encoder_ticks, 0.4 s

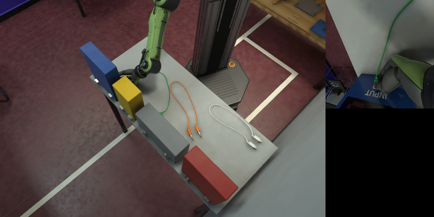R joints -9 43 52 -62 -71, 158 -700 45, -34 -93 -11, -1 12 -99, 1, tips 18 35 124, 16 57 125, 7 45 63, -10 44 56. Torso joints 848. Camera 861 -657 1029, -42 11 -90, 31 95 -3
1942,2540,2645,1343,1235,1,18,35,124,16,57,125,7,45,63,-10,44,56,848

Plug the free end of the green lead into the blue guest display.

1938,2542,2653,1341,1237,4,17,32,124,16,60,126,7,45,63,-10,44,56,848
